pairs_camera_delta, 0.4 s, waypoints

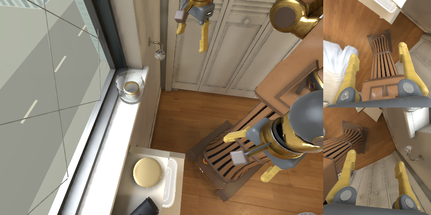R 101 -230 528, 1 49 87, -59 -70 40, 100. L 210 118 386, 0 50 87, -59 -70 40, 100. Camera 724, 0 -50 -87

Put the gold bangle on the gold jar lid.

R: position x=-13 y=+7 z=+3 rotation rx=-0.6 ry=-0.3 rz=+1.9 grip=-43 | L: position x=+1 y=+1 z=+1
